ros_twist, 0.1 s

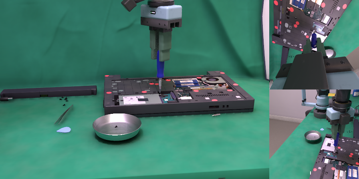R 475 179 137, 0 0 -100, 57 -82 0, 19. Camera 350 -612 337, 7 94 -34, 100 -8 -2

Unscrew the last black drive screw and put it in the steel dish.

twist: {linear: {x: -0.001, y: 0.001, z: 0.000}, angular: {x: -0.03, y: -0.04, z: -2.16}}
gripper: {position: 0.010}
